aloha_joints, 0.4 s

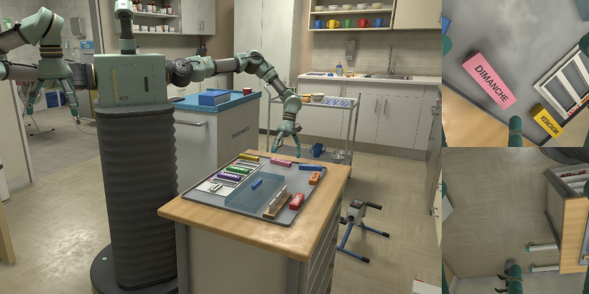R joints 104 53 -71 121 -123 143 107, 374 -253 392, 0 0 -100, 0 100 0, 142, tips 0 -82 147, 71 41 147, -71 41 147. L joints 42 102 -90 79 -55 59 -126, 217 646 85, 18 -31 -93, 47 -81 36, 138, tips 0 77 146, 66 -39 147, -67 -38 147. Torso joints 369. Base. Camera 1453 -160 584, -88 35 -31, 37 93 0
[0.730, 1.782, -1.569, 1.377, -0.959, 1.038, -2.204, 0.97, 0.000, 0.077, 0.146, 0.066, -0.039, 0.147, -0.067, -0.038, 0.147, 1.811, 0.929, -1.241, 2.112, -2.139, 2.498, 1.871, 1.00, 0.000, -0.082, 0.147, 0.071, 0.041, 0.147, -0.071, 0.041, 0.147, 0.369, 0.000, 0.000, 0.000]

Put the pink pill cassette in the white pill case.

[0.731, 1.790, -1.627, 1.412, -0.909, 0.970, -2.217, 0.97, 0.000, 0.077, 0.146, 0.066, -0.039, 0.146, -0.067, -0.038, 0.146, 1.811, 0.929, -1.241, 2.113, -2.139, 2.498, 1.872, 1.00, 0.000, -0.082, 0.147, 0.071, 0.041, 0.147, -0.071, 0.041, 0.147, 0.369, 0.000, 0.000, 0.000]
